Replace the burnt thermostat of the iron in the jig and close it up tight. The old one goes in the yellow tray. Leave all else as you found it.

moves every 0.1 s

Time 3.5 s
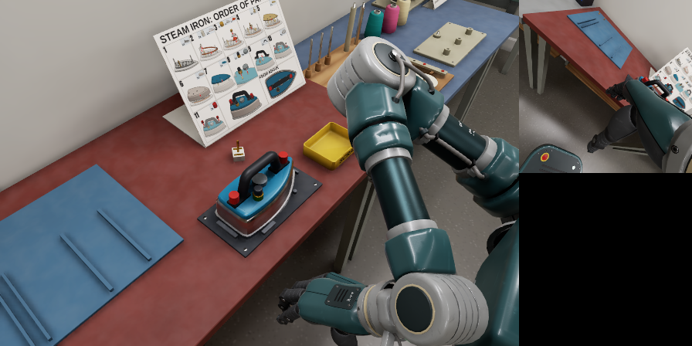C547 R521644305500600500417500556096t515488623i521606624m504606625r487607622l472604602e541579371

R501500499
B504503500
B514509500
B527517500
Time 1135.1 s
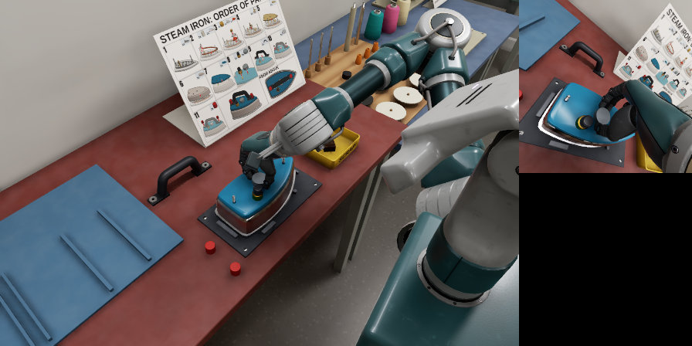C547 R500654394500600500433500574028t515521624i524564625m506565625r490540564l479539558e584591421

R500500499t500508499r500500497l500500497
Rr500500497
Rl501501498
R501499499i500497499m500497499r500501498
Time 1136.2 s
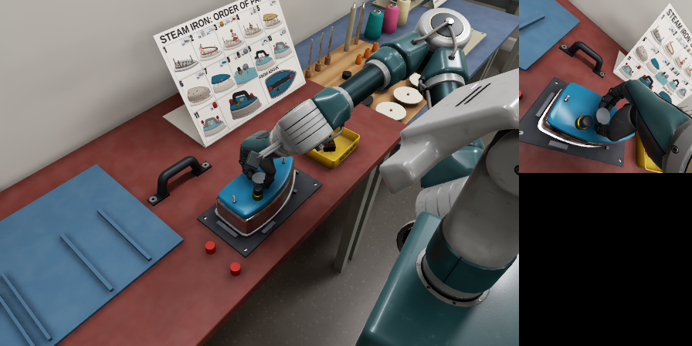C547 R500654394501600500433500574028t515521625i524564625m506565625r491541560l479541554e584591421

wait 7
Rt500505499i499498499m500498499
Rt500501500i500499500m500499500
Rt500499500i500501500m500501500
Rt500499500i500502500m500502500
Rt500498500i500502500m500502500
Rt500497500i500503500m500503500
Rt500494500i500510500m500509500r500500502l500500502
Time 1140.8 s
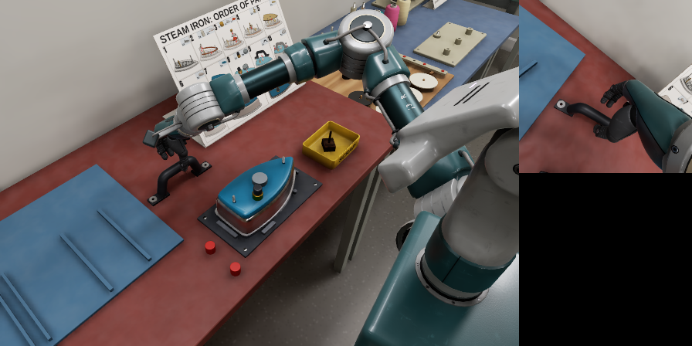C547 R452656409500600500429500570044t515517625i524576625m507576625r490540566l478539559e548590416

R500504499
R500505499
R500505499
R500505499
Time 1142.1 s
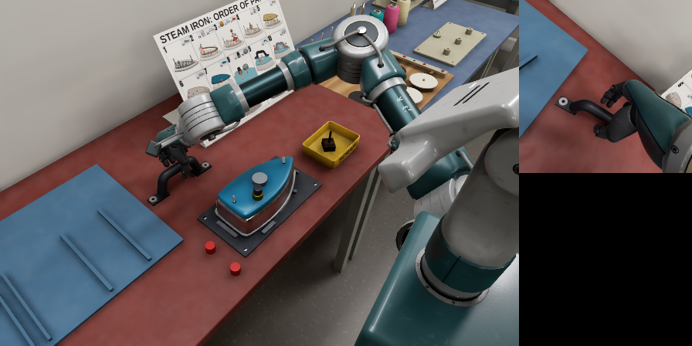C547 R452662409500600500429500570044t515517625i524576625m507576625r490540566l478539559e547592416

Rt500506500i500495500m500495500
Rm500495500
Rt500505500i500495500m500495500
Rt500505500i500495500m500495500
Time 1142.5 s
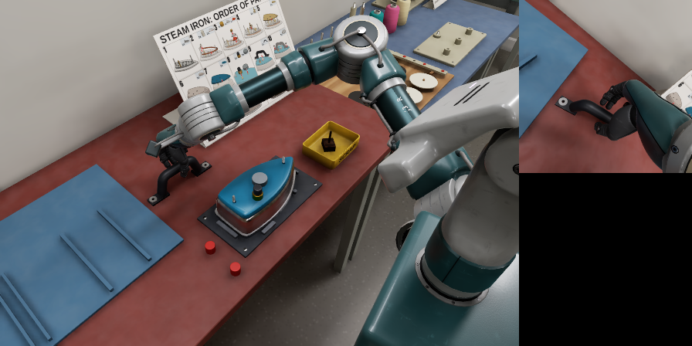C547 R452662410500600500429500570033t515523625i524571625m506570625r490540566l478539559e547592416

Rt500505500i500495500m500495500
Rt500505500i500495500m500495500
Rt500505500i500495500m500495500
Rt500505500i500495500m500495500
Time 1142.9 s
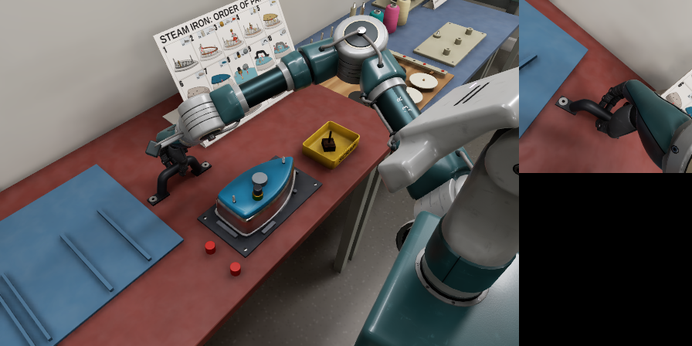C547 R452662409500600500429500570021t515528625i524564625m506564626r490540566l478539559e547592416

Rt500501500i500495500m500494500
Rt500504499i499499500m500498499
Rt501512497i499497499m500497498r500500499l501500499
Rt501519495i499495498m499495497r500500497l501500497
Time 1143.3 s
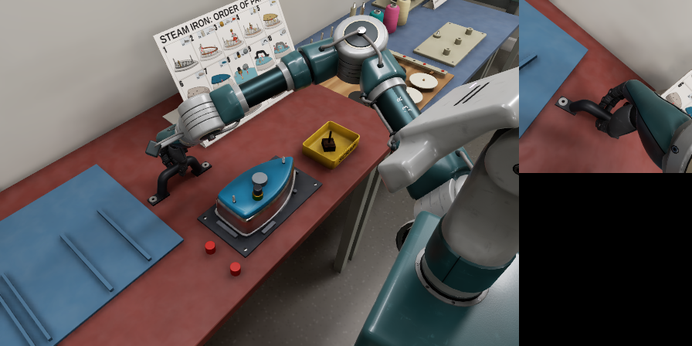C547 R452662410500600500429500570019t515529625i524563626m507563626r490541566l479539559e547592416

Rt502520494i499492497m499492496
Rt501518494i499491497m499491496r500500497l500500497
Ri498490497m500490496r500500497
Rt501518494l500500498
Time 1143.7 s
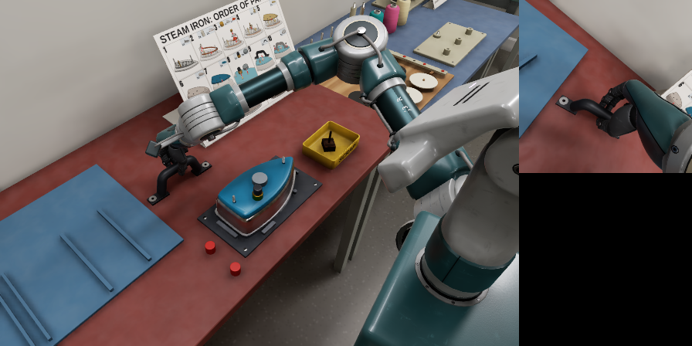C547 R452662410500600500429500570017t515531625i524562625m506563625r491540562l479540556e547592416

Rr500500497l501501498
hold
Ri499491497r499501497l500501498
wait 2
R500497499r500501498l500501498
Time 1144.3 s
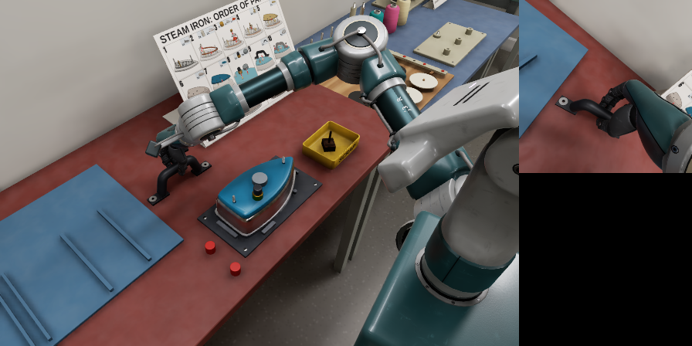C547 R452662410500600500429500570017t515531625i524562625m507562625r490541558l479541552e547592416

R500494499
R500491499
R501489499r500502499
R501485499
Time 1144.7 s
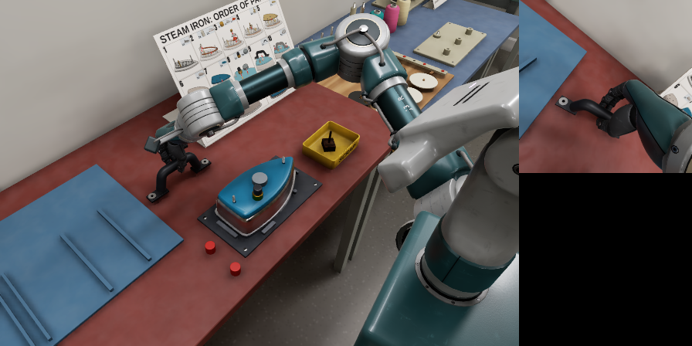C547 R452659410500600500429500570017t515531625i524562625m507562625r490542556l478542551e548591416

R501483499
R503481498
R505479497
R508478497
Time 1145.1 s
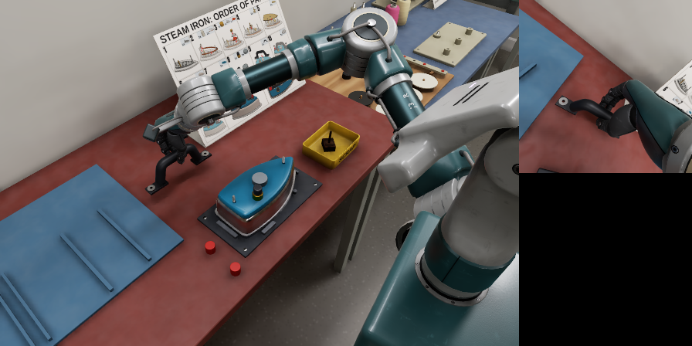C547 R453652409500600500429500570017t515531625i524562625m507562625r490543555l478542551e550588416

R510480497
R511482496e511491499
R512483494
R514484493500500499500
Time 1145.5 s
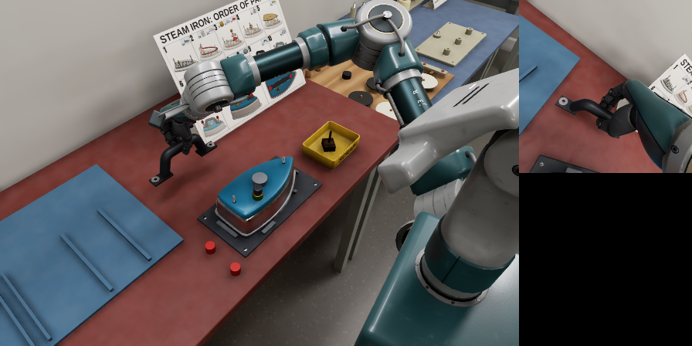C547 R457644408500600500429500570017t515531625i524562625m507562625r490543555l478542551e555584416

R515485493
R516486493
R517486493500499500500
R518488493
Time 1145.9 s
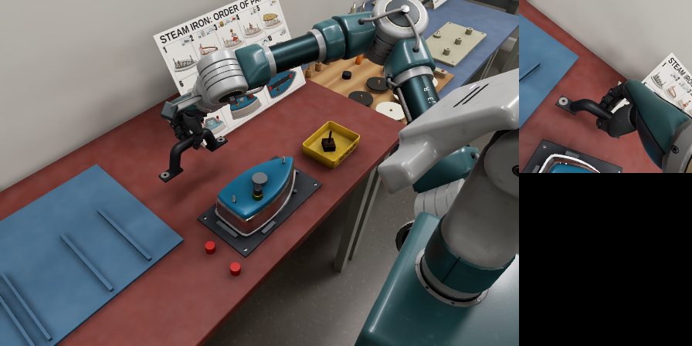C547 R464638406500600500428500570017t515531625i524562625m507562625r490543555l478542551e561582416

R519489493
R520491492
R520493492
R519495492
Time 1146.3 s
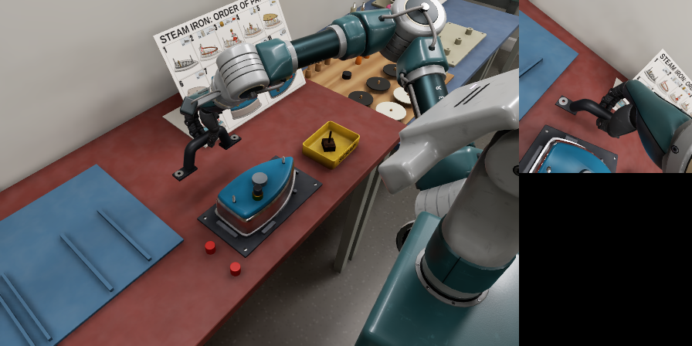C547 R473634403500600500428500570017t515531625i524562625m507562625r490543555l478542551e569582417

R519496491e516499501
R520497491
R521498491500499500500
R521499491
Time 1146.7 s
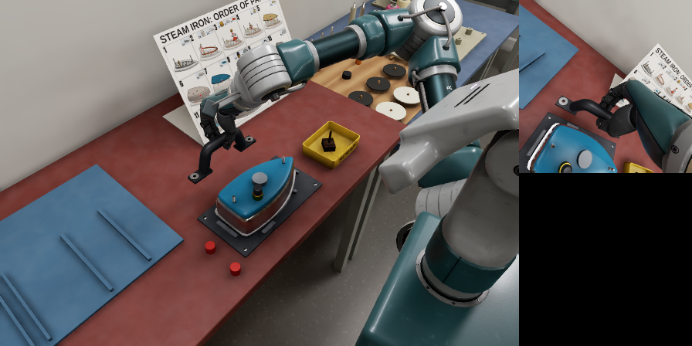C547 R482633400500600500428500569017t515531625i524562625m507562625r490543555l478542551e576582418

R521500492
R521500491
R520500491
R520500491e517503500
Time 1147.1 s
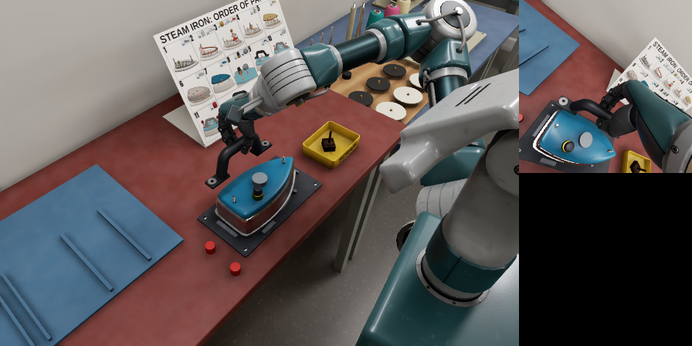C547 R491633397499600500428500569017t515531625i524562625m507562625r490543555l478542551e583584418

R520500491500499499500
R519500492
R517501493
R512504495
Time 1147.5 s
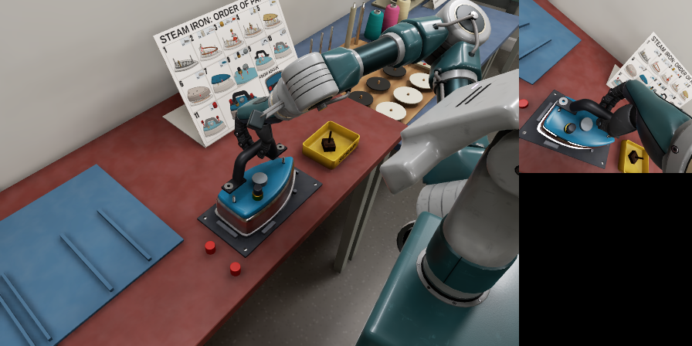C547 R499634394500600500427500568017t515531625i524562625m507562625r490543555l478542551e589586419

R506507496
R503508498
R501506498
hold
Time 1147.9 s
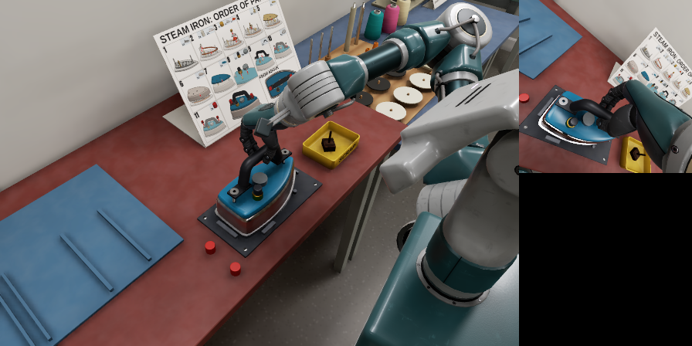C547 R501637393500600500427500569017t515531625i524562625m507562625r490543555l478542551e590588419

hold
hold
R500500499
R499501499
R499501499
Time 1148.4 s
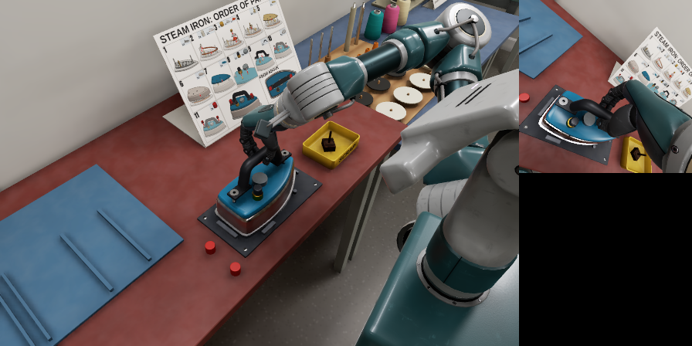C547 R500638393500600500427500568017t515531625i524562625m507562625r490543555l478542551e590588419

R499500499
R499500499
R499501499
hold
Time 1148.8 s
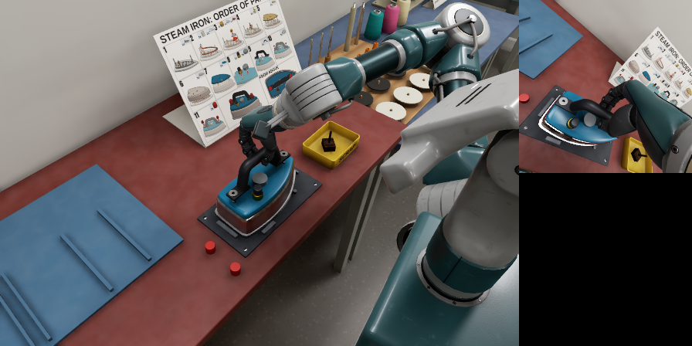C547 R500638393500600500427500568017t515531625i524562625m507562625r490543555l478542551e590588419

hold
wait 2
R501500499
hold
R501500499
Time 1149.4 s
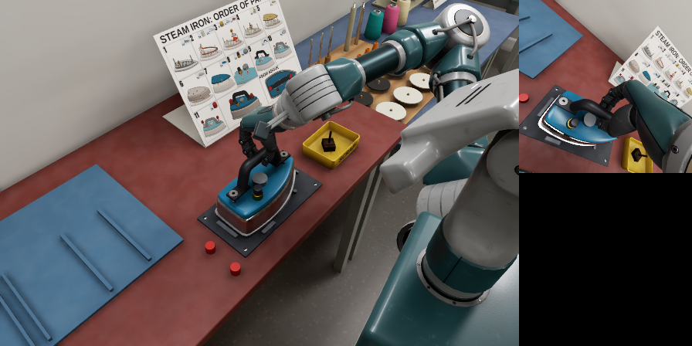C547 R500639394500600500427500568017t515531625i524562625m507562625r490543555l478542551e590588419

R500501499
R500502499
Rt503518494
R500501498
